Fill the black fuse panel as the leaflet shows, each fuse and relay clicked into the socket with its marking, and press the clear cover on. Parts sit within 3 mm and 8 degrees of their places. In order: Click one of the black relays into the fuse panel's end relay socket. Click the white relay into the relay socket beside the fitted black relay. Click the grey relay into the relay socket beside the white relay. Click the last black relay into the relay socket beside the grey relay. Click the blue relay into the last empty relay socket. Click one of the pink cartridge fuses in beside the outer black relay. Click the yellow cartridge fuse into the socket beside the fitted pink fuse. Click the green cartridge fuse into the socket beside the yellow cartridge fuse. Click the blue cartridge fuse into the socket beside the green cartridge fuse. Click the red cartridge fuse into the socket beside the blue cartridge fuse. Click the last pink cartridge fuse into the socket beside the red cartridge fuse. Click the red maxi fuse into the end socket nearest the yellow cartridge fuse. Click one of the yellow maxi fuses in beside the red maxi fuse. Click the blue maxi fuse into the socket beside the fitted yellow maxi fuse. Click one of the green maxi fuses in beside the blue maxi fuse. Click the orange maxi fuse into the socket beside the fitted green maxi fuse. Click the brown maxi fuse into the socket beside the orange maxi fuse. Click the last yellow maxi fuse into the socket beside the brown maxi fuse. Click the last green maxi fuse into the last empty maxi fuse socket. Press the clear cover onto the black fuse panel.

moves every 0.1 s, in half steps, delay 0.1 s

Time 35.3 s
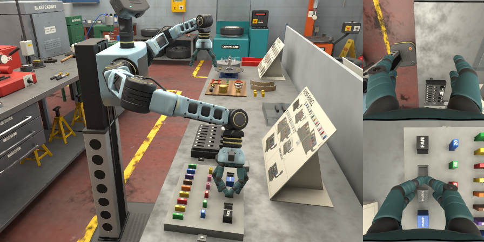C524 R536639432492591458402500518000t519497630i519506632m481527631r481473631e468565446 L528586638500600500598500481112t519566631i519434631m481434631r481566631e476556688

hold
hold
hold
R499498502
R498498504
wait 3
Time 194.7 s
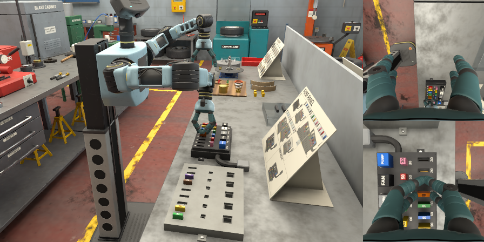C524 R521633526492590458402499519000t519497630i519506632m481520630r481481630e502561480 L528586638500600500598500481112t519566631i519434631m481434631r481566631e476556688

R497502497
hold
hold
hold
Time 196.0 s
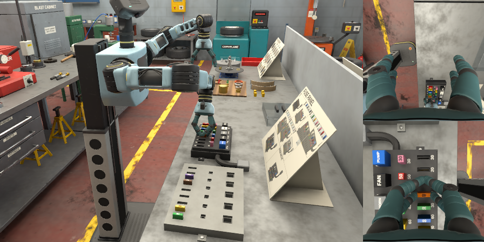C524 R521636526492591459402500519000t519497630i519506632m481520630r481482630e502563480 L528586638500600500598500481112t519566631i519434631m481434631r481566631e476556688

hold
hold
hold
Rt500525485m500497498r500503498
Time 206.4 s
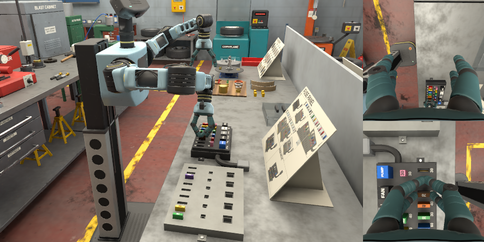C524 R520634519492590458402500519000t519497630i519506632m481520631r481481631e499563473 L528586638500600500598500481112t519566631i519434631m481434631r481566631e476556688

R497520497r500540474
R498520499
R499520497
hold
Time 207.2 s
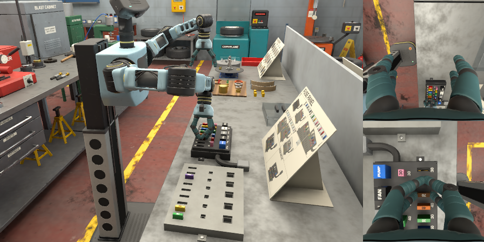C524 R520636519492591458402500519000t519497630i519506632m481520630r481481630e499564473 L528586638500600500598500481112t519566631i519434631m481434631r481566631e476556688

hold
Rt500525484m500476489r500523489
Rm500511500r500490500
Rm500510499r500490499
Rm500510499r500490499
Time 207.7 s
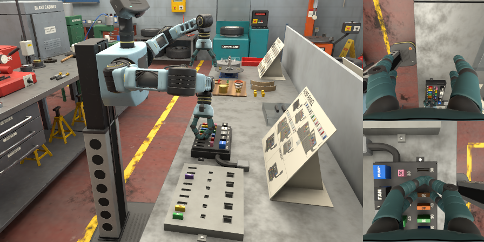C524 R520636519492590458402500519000t519497630i519506632m481521630r481480630e499564473 L528586638500600500598500481112t519566631i519434631m481434631r481566631e476556688

R498498499t500525484m500506500r500494500
Rm500499501r500500501
Rm500497501r500503501
Rm500496501
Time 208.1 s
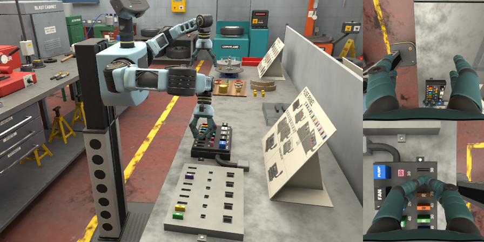C524 R520636519492590458402499519000t519497630i519506632m481529630r481472630e499564473 L528586638500600500598500481112t519566631i519434631m481434631r481566631e476556688

hold
hold
hold
R498484499
R498468495
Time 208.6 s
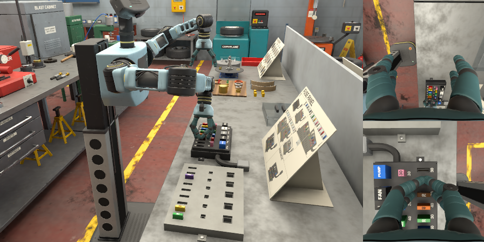C524 R520636519492590458402499519000t519497630i519506632m481526631r481474631e499564473 L528586638500600500598500481112t519566631i519434631m481434631r481566631e476556688

R494454478
R487450455
R478464419
R473480390
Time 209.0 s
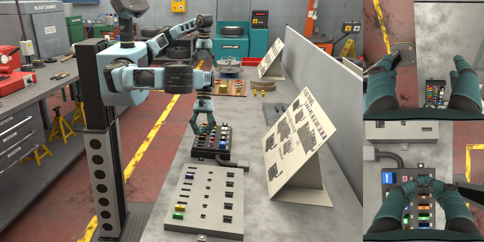C524 R519628515492591458402500518000t519497630i519506632m481526631r481474631e496561470 L528586638500600500598500481112t519566631i519434631m481434631r481566631e476556688

R468494371e410498411
R467500364e396504412
R465504363e387510419
R465504365
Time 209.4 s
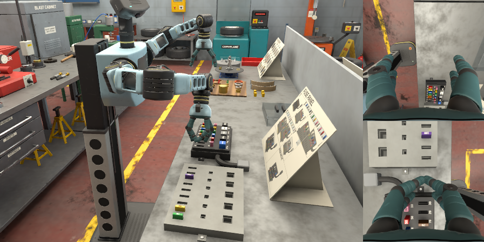C524 R515627493492591459402500518000t519497630i519506632m481526631r481474631e482560454 L528586638500600500598500481112t519566631i519434631m481434631r481566631e476556688

R466506366
R467506364
R465506363
R465504363
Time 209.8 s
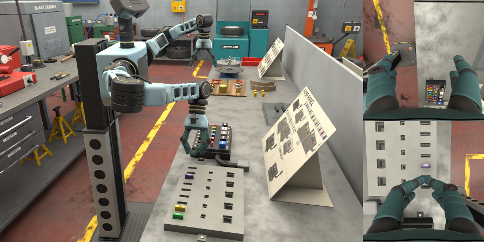C524 R510628470492591459402499519000t519497630i519506632m481526631r481474631e461564443 L528586638500600500598500481112t519566631i519434631m481434631r481566631e476556688

R465504363
R465504363
R465506363
R466506361
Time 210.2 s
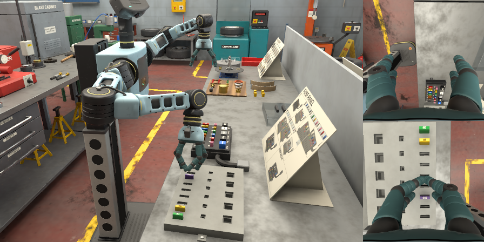C524 R504629447492591459402499519000t519497630i519506632m481526631r481474631e441571440 L528586638500600500598500481112t519566631i519434631m481434631r481566631e476556688

R466510361e432528510
R466514366
R470526387
R477534412
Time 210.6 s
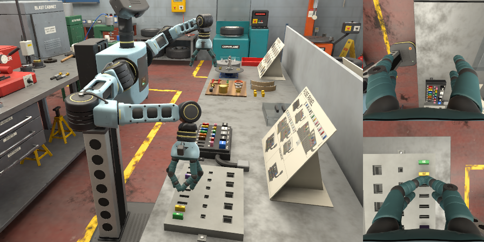C524 R499631424491591459402499519000t519497630i519506632m481526631r481474631e429575441 L528586638500600500598500481112t519566631i519434631m481434631r481566631e476556688

R484538445
R492538473
R495532491
R499522497
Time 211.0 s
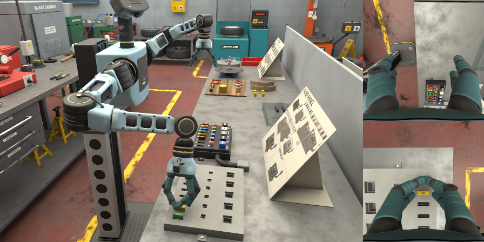C524 R497638415491591459402499519000t519497630i519506632m481526631r481474631e426576441 L528586638500600500598500481112t519566631i519434631m481434631r481566631e476556688

R498512499
R497508501
hold
hold
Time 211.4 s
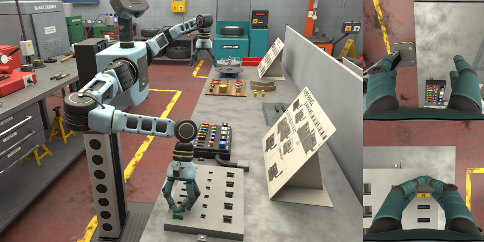C524 R497640415491590458402499519000t519497630i519506632m481526631r481474631e427576441 L528586638500600500598500481112t519566631i519434631m481434631r481566631e476556688

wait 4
R499498502
hold
hold
Rt500499501i500495498m500495500r500504500
Ri500498499
Rm500495500r500504500
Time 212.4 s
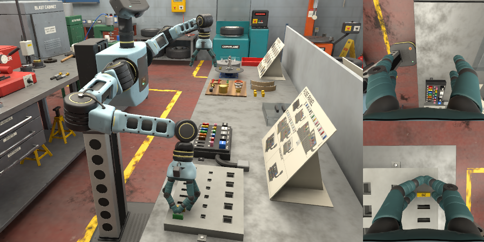C524 R497640415492590458402499519000t519495631i519507632m481524631r481476631e427576441 L528586638500600500598500481112t519566631i519434631m481434631r481566631e476556688

Rm500495500r500504501
Rm500495500r500504501
Rt500505498i500491496m500494498r500505499
Rt500514493i500477488m500480492r500519492
R497500501t500523486i500465475m500466482r500533482
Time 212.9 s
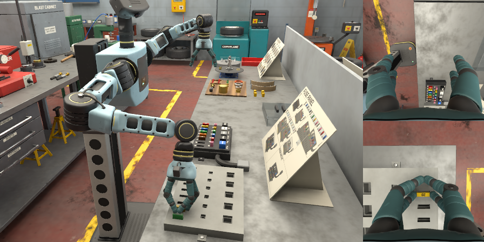C524 R497640415492590458402499519000t519495631i519507632m481520631r481478632e427576441 L528586638500600500598500481112t519566631i519434631m481434631r481566631e476556688

Rt500528480i500458465m500459474r500541474
hold
R497486501t500526481m500459473
R497466501
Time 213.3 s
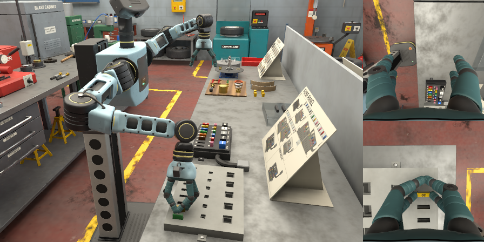C524 R497640415492590458402499519000t519497630i519506632m481519631r481481630e427576441 L528586638500600500598500481112t519566631i519434631m481434631r481566631e476556688

R499442506
R502422516
R508422543e503502499
R517434577e519498495
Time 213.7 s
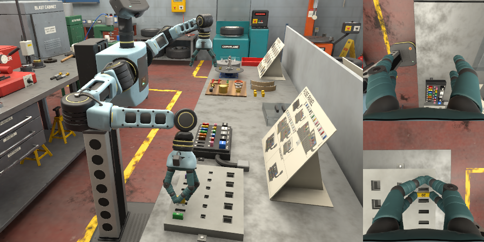C524 R498630416492591458402500519000t519498630i519506632m481519631r481480630e425576441 L528586638500600500598500481112t519566631i519434631m481434631r481566631e476556688

R524456606
R528476623
R527490629
R526496631
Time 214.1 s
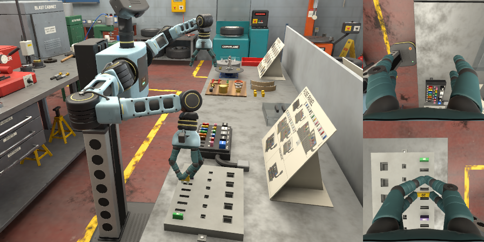C524 R502623434492590458402500518000t519498630i519506632m481519631r481480630e430574440 L528586638500600500598500481112t519566631i519434631m481434631r481566631e477556688

R527498634
R527500634
R527500634
R527500634e612460518
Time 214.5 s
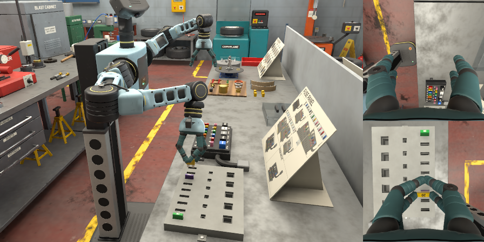C524 R506623456492590457402500518000t519498630i519506632m481519631r481480630e444569440 L528586638500600500598500481112t519566631i519434631m481434631r481566631e477556688

R527500634e620456530
R526500631
R526500631
R526502633
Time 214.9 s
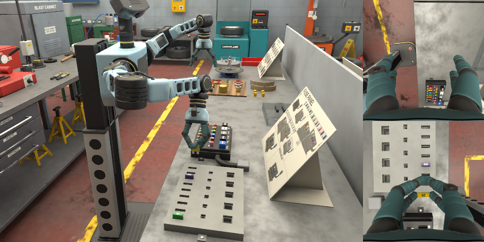C524 R511623478492590457402500518000t519498630i519506632m481519631r481480630e463562444 L528586638500600500598500481112t519566631i519434631m481434631r481566631e476556688

R527502634
R527506634e609482582
R524512621
R519524602
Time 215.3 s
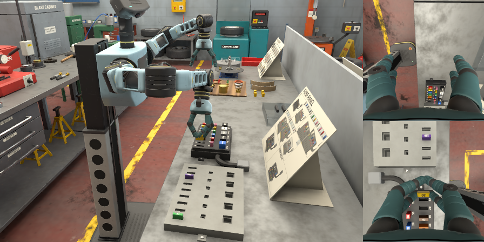C524 R516623501492590457402500519000t519498630i519506632m481519631r481480630e483558456 L528586638500600500598500481112t519566631i519434631m481434631r481566631e476556688

R513532571
R505538539
R500534515
R498526504
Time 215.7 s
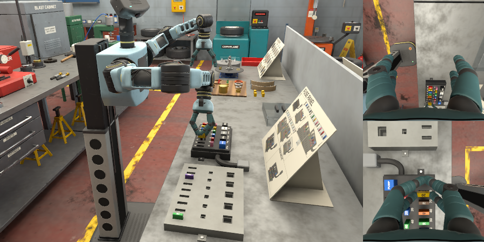C524 R519629512491590457402499519000t519498630i519506632m481519631r481480630e494559467 L528586638500600500598500481112t519566631i519434631m481434631r481566631e476556688

R498516499
R498510499
hold
hold
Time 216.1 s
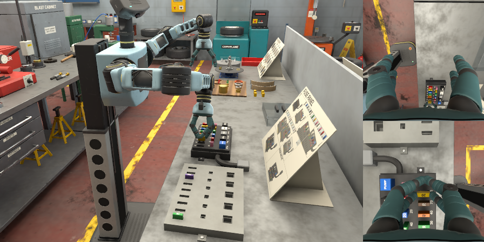C524 R519632512492590458402499519000t519498630i519506632m481519631r481480630e495561468 L528586638500600500598500481112t519566631i519434631m481434631r481566631e476556688

R498502499
hold
hold
hold
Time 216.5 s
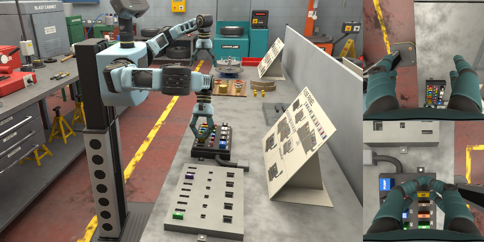C524 R519632513492590458402499519000t519498630i519506632m481519631r481480630e495561468 L528586638500600500598500481112t519566631i519434631m481434631r481566631e476556688

hold
hold
hold
R497498497
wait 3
R498500499
R497502501
R496504500
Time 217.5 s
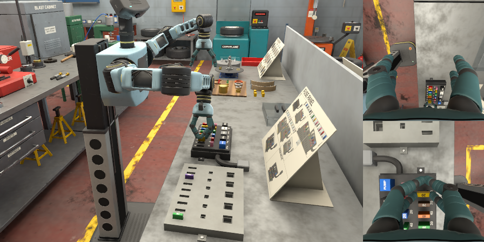C524 R519632512492590458402499519000t519498630i519506632m481519631r481480630e495561467 L528586638500600500598500481112t519566631i519434631m481434631r481566631e476556688

R496504500
R496506498
R498508499
R498508499
